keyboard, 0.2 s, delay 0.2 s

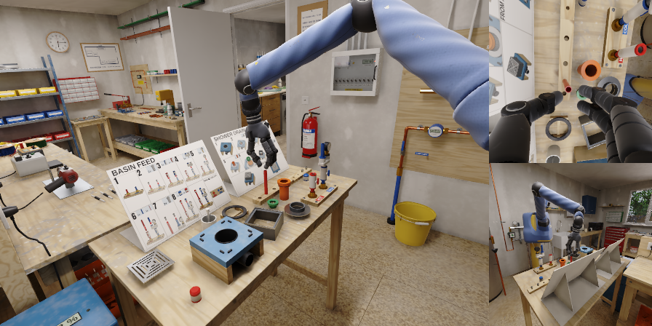R 55 388 1021, 16 99 -2, 73 -14 -67, 26, tips 0 -25 176, 15 23 178, -15 23 178. Base. Camera 560, -2 35 94, 100 7 0

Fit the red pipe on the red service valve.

B 0 0 0.1
